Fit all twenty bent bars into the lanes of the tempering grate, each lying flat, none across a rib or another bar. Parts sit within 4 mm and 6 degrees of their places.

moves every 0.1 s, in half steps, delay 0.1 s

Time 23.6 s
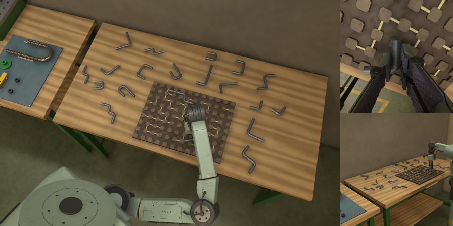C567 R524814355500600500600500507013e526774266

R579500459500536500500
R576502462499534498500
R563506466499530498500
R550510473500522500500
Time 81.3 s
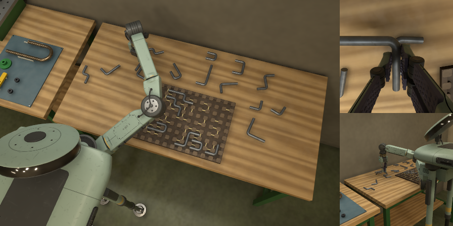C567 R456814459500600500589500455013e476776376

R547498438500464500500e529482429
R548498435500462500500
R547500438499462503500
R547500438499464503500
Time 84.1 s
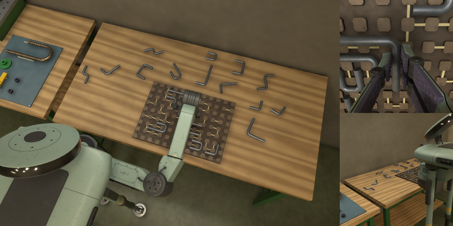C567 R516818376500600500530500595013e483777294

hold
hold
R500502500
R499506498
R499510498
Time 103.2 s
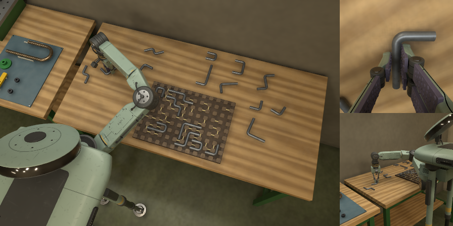C567 R412826455500600500434500575013e468771384

hold
hold
R500494500
R500486500
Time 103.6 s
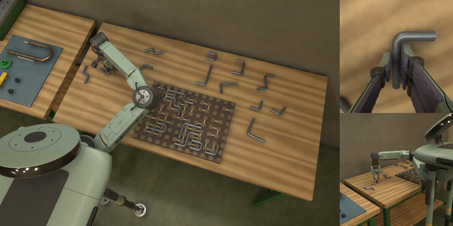C567 R412826455500600500434500575013e468771384

R498476501
R499468498
R506462492500504500500
R513460483500508500500
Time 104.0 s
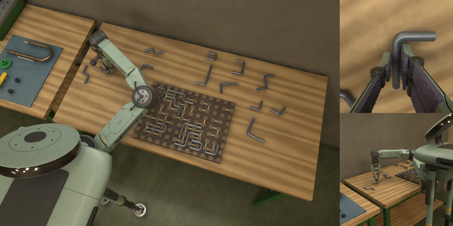C567 R412821454500600500434500575013e468769384

R525468473500512500500
R535476461500516500500
R548484448498522501500e538502445
R559488438498528501500e548518437
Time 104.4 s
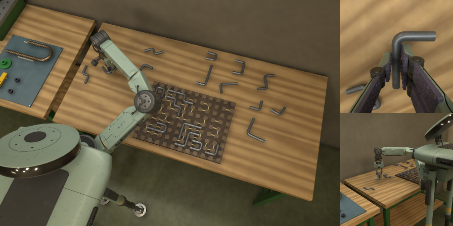C567 R418815448500600501442500582013e471765377

R566494431498530501500
R566498431498532501500
R567498429499532498500
R565498430497532499500
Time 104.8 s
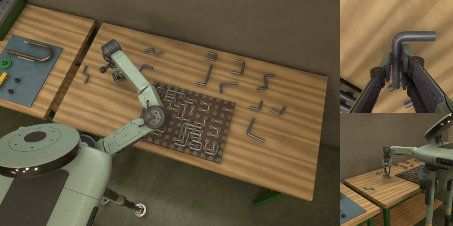C567 R432814433500600501463499593013e481767361

R565498430498532501500
R565498430498532501500
R565500430498532501500
R565500430498532501500
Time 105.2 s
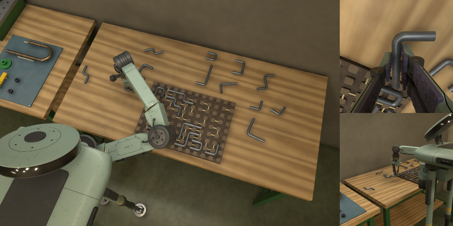C567 R446813417500600500486500599013e486768340

R567498431500532500500
R566496433500532500500
R562500435497530499500e488500415
R561504437497530499500e481490418
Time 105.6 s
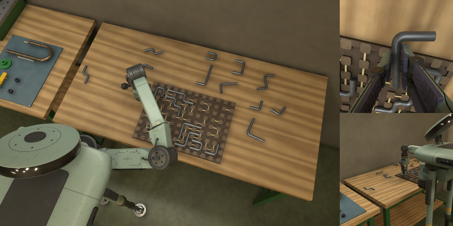C567 R461813402499600501510499599013e487770320

R552508447500526500500
R539512459500520500500
R526518472499514498500
R516520484499508498500
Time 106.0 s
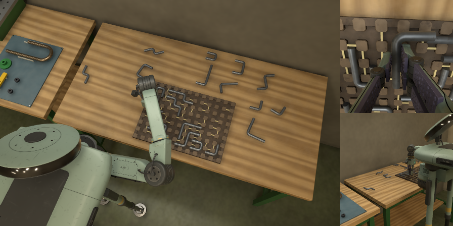C567 R471816392500600500528500596013e484771304

R508512491
R503504497
hold
hold
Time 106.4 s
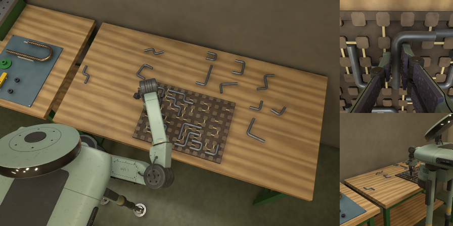C567 R473818390500600500530500595013e484772301

hold
hold
R499502498
R499506496
R499510496
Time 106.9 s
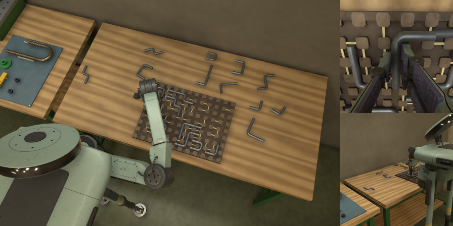C567 R472819390500600500530500595013e484772301

R497508499
R497508499
R499508498
R501508497
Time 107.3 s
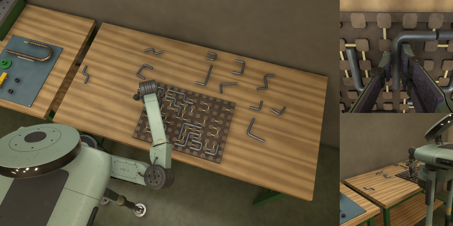C567 R472821389500600500530500595013e484773301

R500508500
R500508500
R501508502
R500506500
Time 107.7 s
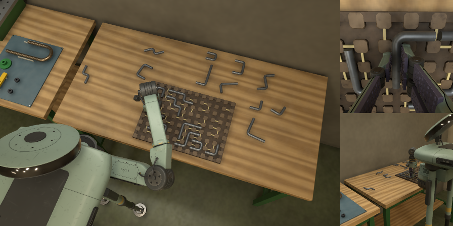C567 R472823389500600500530500595013e484774301

R498504501
hold
hold
hold
R500500500501500502514
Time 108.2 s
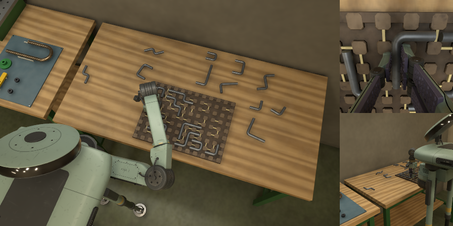C567 R472824389500600500530500595013e485775301

R500500500501500502508
hold
hold
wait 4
R499494498
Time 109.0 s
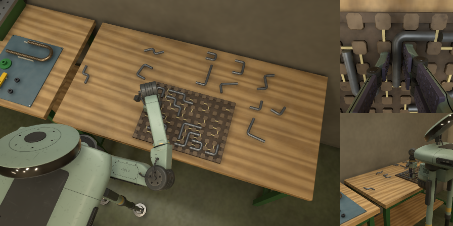C567 R472824390500600500530500595021e485775300

R499486498
R500476500
R498468501500502500504e493476504
R493470504498504501500
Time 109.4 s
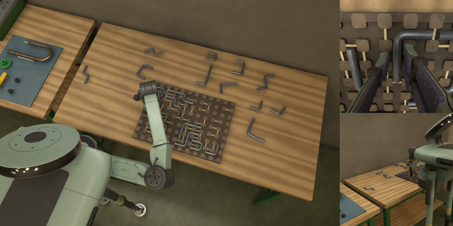C567 R472820389500600500530500595021e484774300

R485476507499508498500
R472482516500514500500
R459486522500518500500
R450490532500524500500e501476540
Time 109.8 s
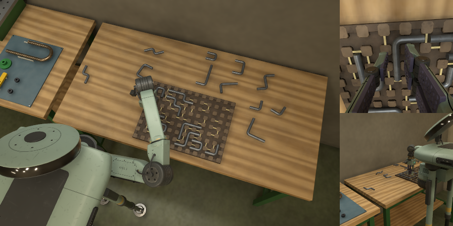C567 R466814392500600500539500592025e483767305

R439492538500530500500e510490554
R434498537500534500500e512498561
R429504539501536502504e513502565
R429504539501536502500e508500569
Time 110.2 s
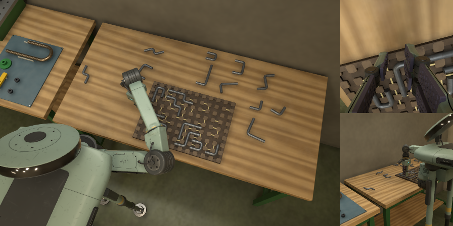C567 R454814400500600500558500581025e484765314

R426500538500536500500e506500574
R426498538500536500500e500496576
R427498539501536502500e500502582
R426498542501536502500e498512589
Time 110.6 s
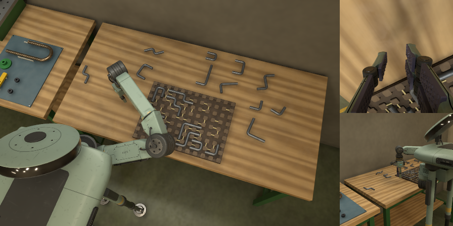C567 R438814408500600499578500563029e485764330

R422500545500536500500e489504592
R424502545502536499500e482504591
R424500545503538501500e478500585
R428502543501536502500e474506585
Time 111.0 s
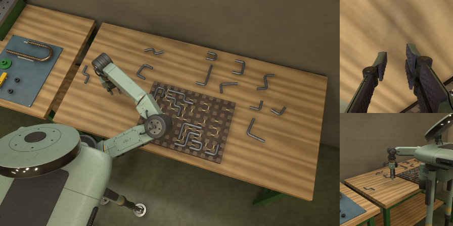C567 R421814418500600500592500540029e483765351

R426502544500536500500e468504587
R428502543502536499500e465510584
R428498543503536501500e460504577
R428498543501536502500e454498570
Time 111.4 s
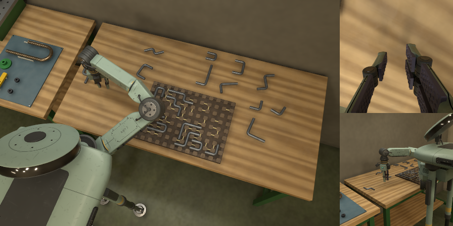C567 R405814427500600500599500513029e476766369

R428498543501536502500e450506572
R429502541502536499500
R434506537502532499500e450492551
R444508529503526501500
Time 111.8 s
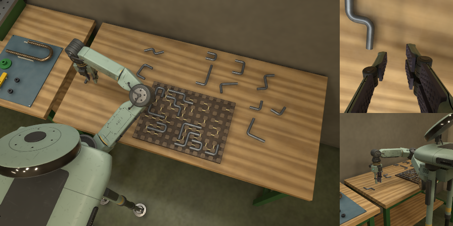C567 R390814436501600499599499486029e465766385

R455514524501522502500e469514538
R468520519500516500500e481532536
R479524511500510500500
R489514506
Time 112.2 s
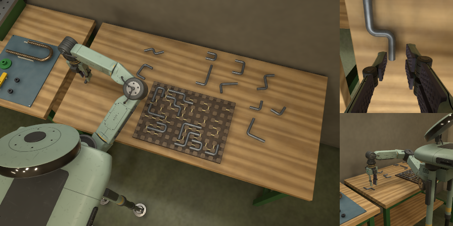C567 R380818441500600499596500471029e456769395

R496504501
hold
R500500500
R500500500
R500506500
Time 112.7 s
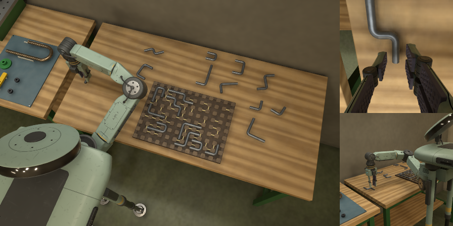C567 R380819442500600500596500470029e456769395

R499514503
R499520503
R498524501
R498522501
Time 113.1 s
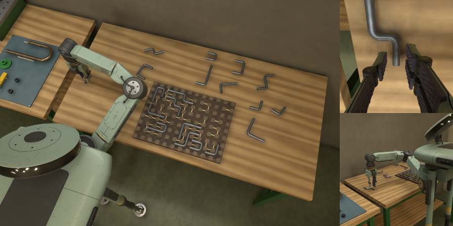C567 R380821442500600500596500470029e456770396

R501518502
R501512502
R500508500
hold
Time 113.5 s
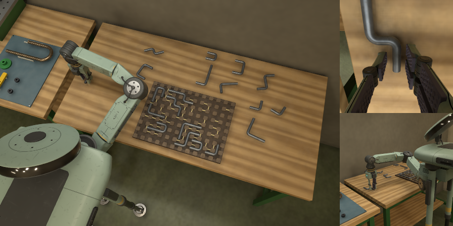C567 R380825442500600500596500470029e457772396

R500500500500502500500
R502500499500502500471
hold
R500500500
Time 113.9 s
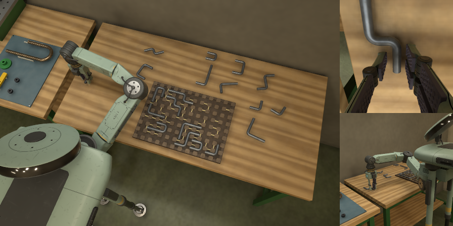C567 R380826442500600500595500470029e457772396

hold
hold
hold
hold
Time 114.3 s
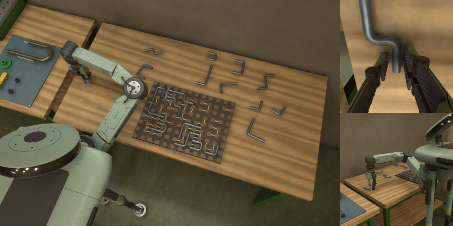C567 R380826442500600500595500470019e457772396

hold
hold
hold
hold
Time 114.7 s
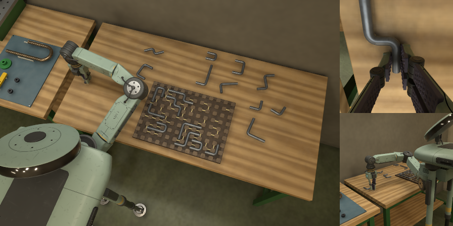C567 R380826442500600500595500470013e457772396

hold
hold
hold
R500494500
R498488501
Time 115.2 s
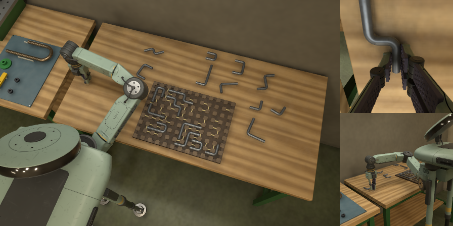C567 R380826442500600500595500470013e457772396

R498476501
R501466497
R508462493
R520464489
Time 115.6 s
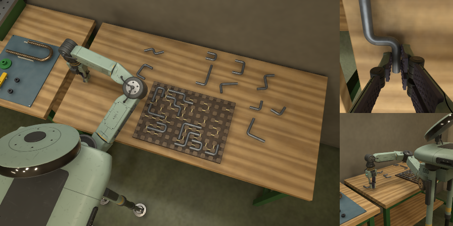C567 R379821442500600500595500470013e456770395

R532470483e526496477
R545476476
R563484466
R576492457500500500500
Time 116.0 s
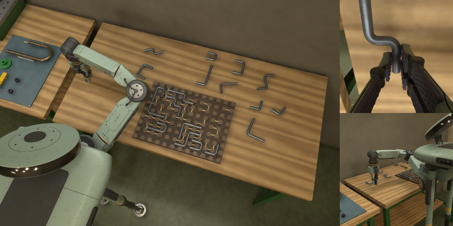C567 R388814437500600500595500470013e464768387

R587498452
R586500450
R586500450e558524421
R588500449
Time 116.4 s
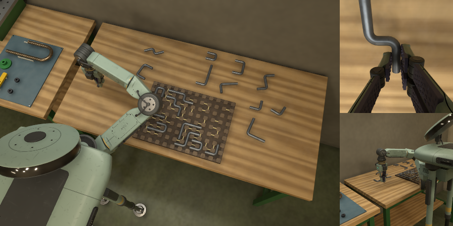C567 R404814428499600501595501470013e475770375

R588500449
R590500448e537496397
R588498449
R585498450e524506401
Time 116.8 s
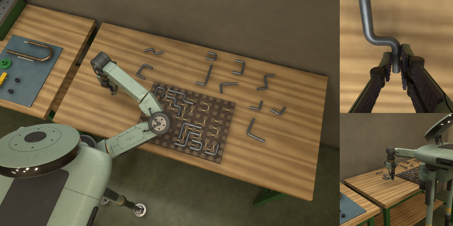C567 R426814416500600500595500470013e487774349

R587498452e515492394
R587496452
R585496452e501494403
R588498454e492490401
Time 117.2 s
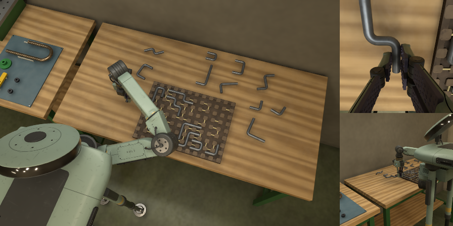C567 R442813406499600500595501470013e489774332

R585498452e491498410
R585500450e483492411
R586500448
R587498445e483508425
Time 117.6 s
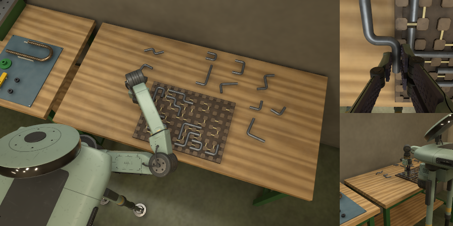C567 R463813394499600500595501470013e486773307

R588500447e476492428
R585504450
R583502451e481510449
R579504452
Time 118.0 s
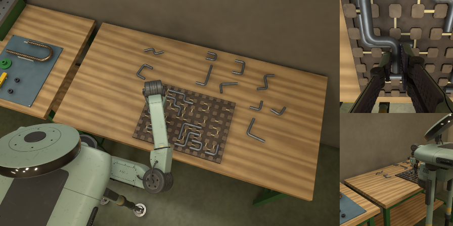C567 R480814384499600500595501470013e483773296

R565506461e480490465
R551512470e480480473
R538516481
R525520487
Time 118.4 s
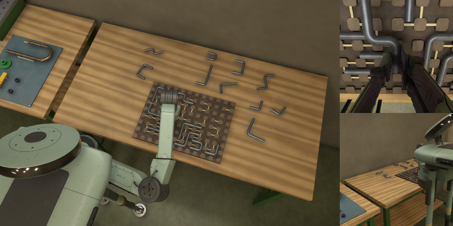C567 R496816375500600500595500470013e479774288

R513512494
hold
hold
hold
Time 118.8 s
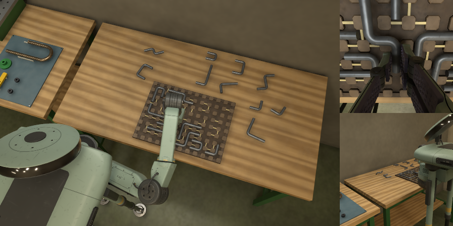C567 R498818374500600500595500470013e479775287

R499502503
R499504503
R499506503
R501508502
R501508502
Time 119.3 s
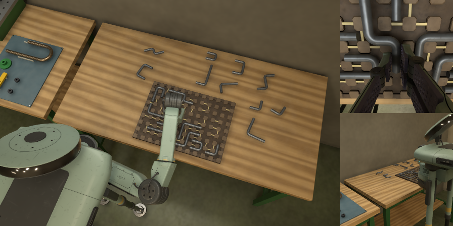C567 R498819374500600500595500470013e479775287

R501508502
R500508500
R500508500
R500508500
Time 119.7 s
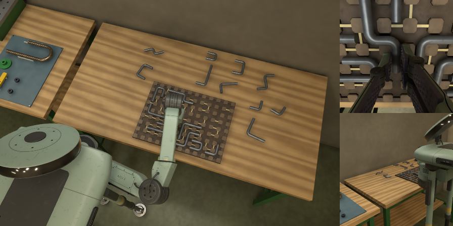C567 R498821374500600500595500470013e479776288

R500508500
R500508500
R500506500
hold
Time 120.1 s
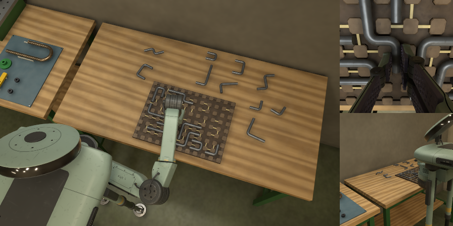C567 R498823374500600500595500470013e479777287

hold
R500500500500500500515
R500500500500500500508
hold
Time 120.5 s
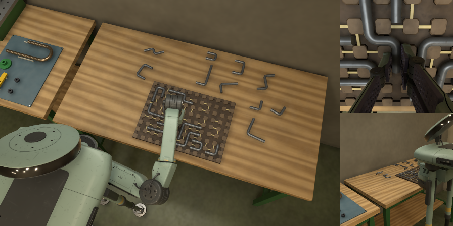C567 R498824374500600500595500470019e479777287

hold
hold
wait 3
R500496500
R500488500
